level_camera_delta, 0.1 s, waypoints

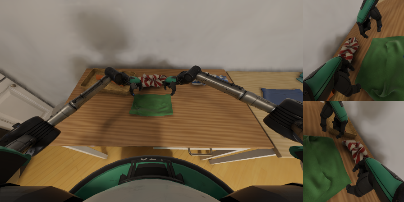R 112 500 436, 0 100 -4, -59 3 80, 28, tips 15 17 124, 15 77 125, 6 44 74, -10 40 66, -21 39 59. L -95 498 429, 0 100 -3, -60 -2 -80, 27, tips 15 -17 124, 15 -76 125, 7 -43 74, -10 -40 66, -21 -39 60. Base. Head 0 52. Camera 1381, 0 81 58, 100 0 0

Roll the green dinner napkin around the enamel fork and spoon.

R499506506504512499501t500500499i500501500m500500500r500500499l499500500 L503508505503488500500t500500500i500499500m500500500r500499500l500500500 B500500500 E505497
